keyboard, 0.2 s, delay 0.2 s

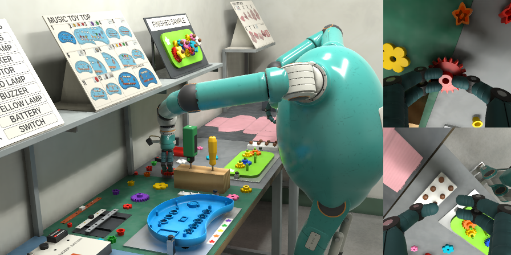R 347 553 2174, 0 100 0, 40 0 -92, 25, tips 0 -22 130, 12 21 131, -12 21 131. L -105 646 1842, 0 100 0, 12 0 99, 13, tips 0 15 129, 12 -15 130, -12 -14 131. Base. Camera 677, -1 25 97, 100 3 0

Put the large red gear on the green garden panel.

R> x1 L> d52 r8 w5 q1 x13
